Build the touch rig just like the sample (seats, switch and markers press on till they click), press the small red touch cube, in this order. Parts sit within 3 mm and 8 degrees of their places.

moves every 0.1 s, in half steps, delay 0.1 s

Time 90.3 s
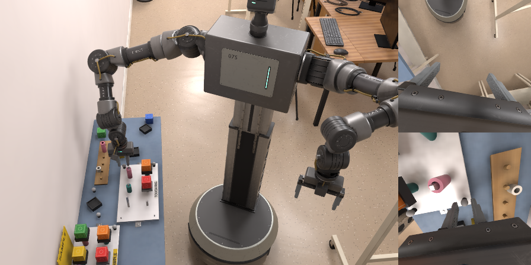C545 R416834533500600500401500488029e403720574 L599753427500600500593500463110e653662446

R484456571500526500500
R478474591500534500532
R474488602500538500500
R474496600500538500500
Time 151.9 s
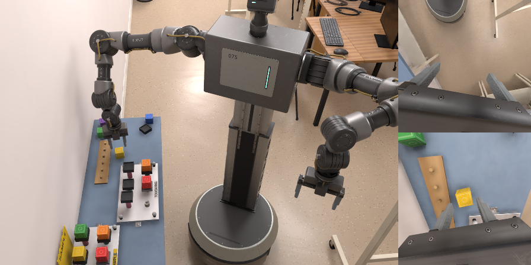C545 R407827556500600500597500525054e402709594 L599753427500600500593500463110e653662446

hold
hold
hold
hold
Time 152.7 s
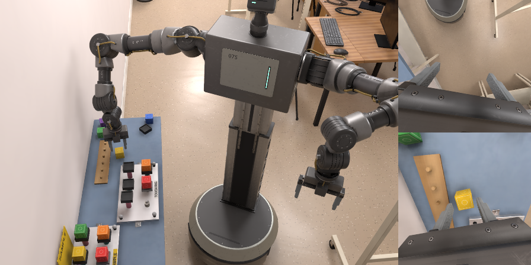C545 R407832555500600500597500525054e403712592 L600753427500600500593500463110e653662446

R500536500
R500522500
R500510500
R502502499
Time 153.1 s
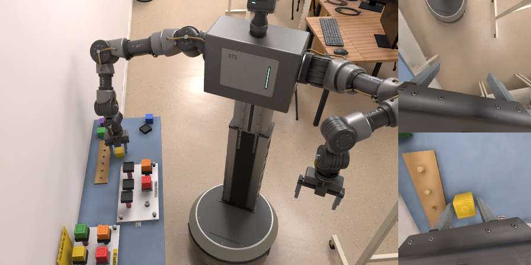C545 R407839555499600500597501525054e403717589 L599753427500600500593500463110e653662446

hold
R500498500500500500460
R500500500500500500460
R500500500500500500460
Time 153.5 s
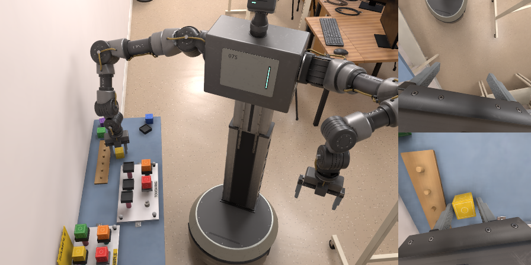C545 R407839555499600500597501525046e403717589 L599753427500600500593500463110e653662446

R500500500500500500460
R500498500
R500482500
R502464499
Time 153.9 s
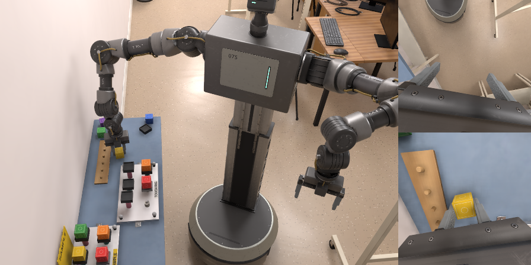C545 R407839555499600500597501525039e403717589 L599753427500600500593500463110e653662446

R503442492
R507428481
R515424460498504501500
R523432441498506501500
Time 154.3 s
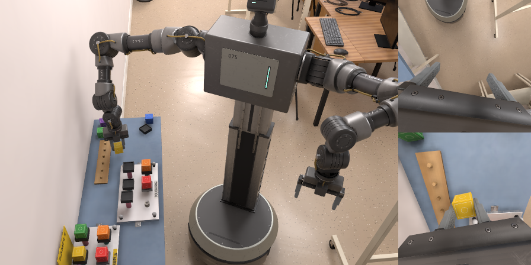C545 R408826552499600499597501525039e402711593 L599753427500600500593500463110e653662446

R528442423498506501500e492492464
R530454413496506502500
R531462409496506502500
R532472408496506502500
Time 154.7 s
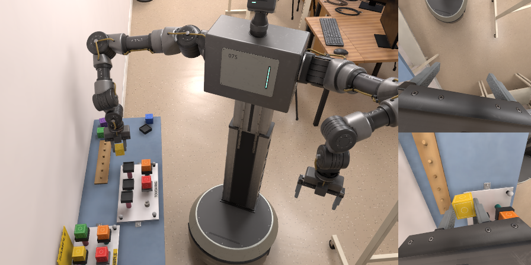C545 R414814536498600497598503520039e401708588 L599753427500600500593500463110e653662446

R533478405496508502500
R534486407497508503500
R535492404495508504500
R534498407495506504500e512516411
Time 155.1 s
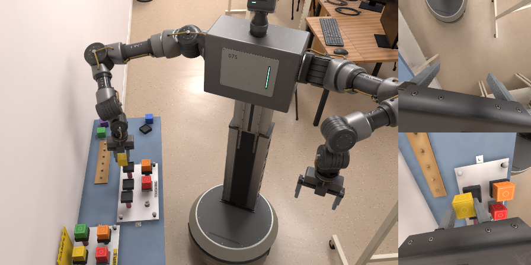C545 R421810517496600495599505515039e401713572 L599753427500600500593500463110e653662446

R530508418496506502500
R523516434496506502500
R516524458
R508528479
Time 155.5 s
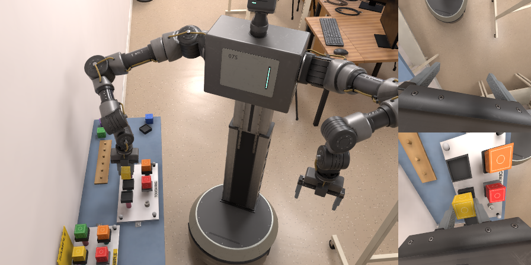C545 R426812502494600493599507511039e404717555 L600753427500600500593500463110e653662446

R502524495
R500516500
R500510500
hold
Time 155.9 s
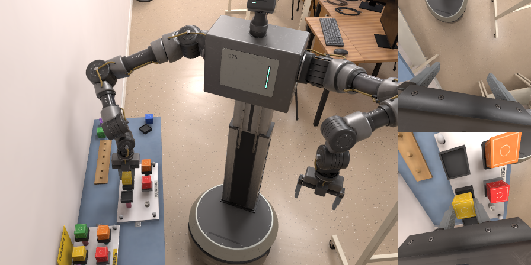C545 R427817499494599492599507510039e406720552 L599753427500600500593500463110e653662446

hold
R501500502
hold
hold
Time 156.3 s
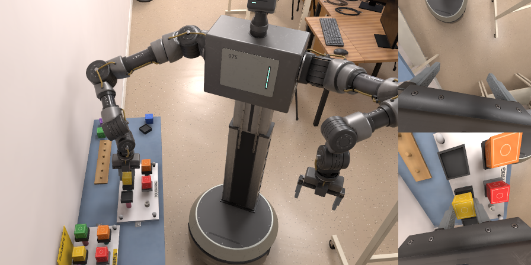C545 R427818499494599492599507510039e406720552 L600753427500600500593500463110e653662446

hold
R500506500
R500512500
R500514500
R500512500
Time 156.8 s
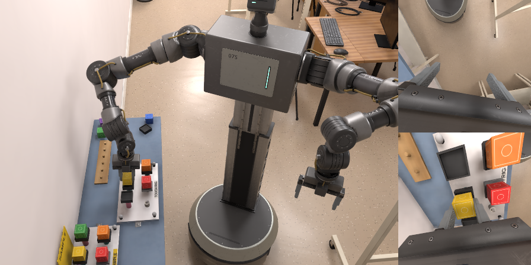C545 R427819499494599492599507511039e406721552 L599753427500600500593500463110e653662446

R503506503502500499500
R505502506504500498500
R504504505506500495500
R501506502509500491500
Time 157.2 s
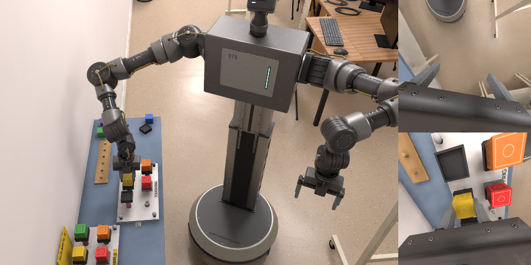C545 R428820499494600493599507511039e407722551 L599753427500600500593500463110e653662446

R500508500511500491500
R499508498508500494500
R499506498
hold
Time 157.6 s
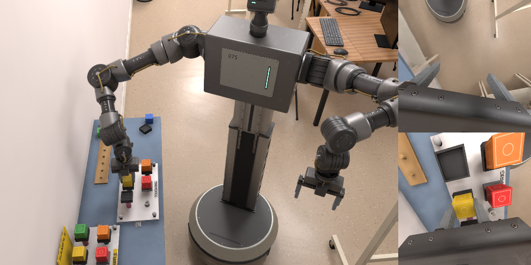C545 R428822499499600499599501511039e408723548 L599753427500600500593500463110e653662446

R500500500500500500500
hold
hold
R499500498500500500515
hold
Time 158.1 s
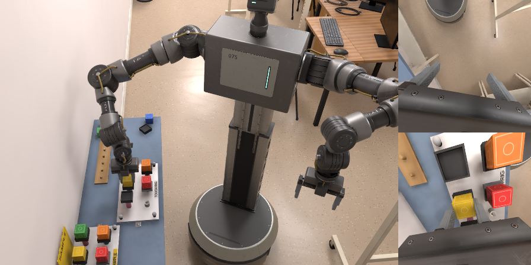C545 R428822499500600500599500511039e408723548 L599753427500600500593500463110e653662446

hold
hold
hold
hold
